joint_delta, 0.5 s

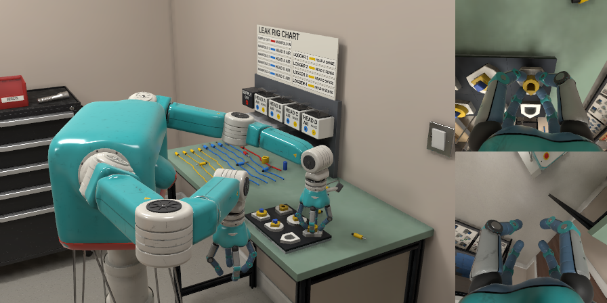R joints 66 81 -66 139 90 -83 62, 311 -290 100, 0 0 -100, 98 18 0, 41, tips 0 -28 123, 28 0 123, 0 27 123, -27 0 123. L joints 85 7 -72 40 -98 85 30, 558 13 37, 0 1 -100, 95 -31 0, 25, tips 0 19 123, 19 0 123, 0 -20 123, -20 0 123. Torso joints 455. Base. Camera 291 -1264 752, 1 94 -35, 100 -2 -2

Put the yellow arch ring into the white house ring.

R500499500500500499501499t500500500i500500500m500500500r500500500 L507550508577509526551514t500507500i507500500m500493500r493500500 B500500500
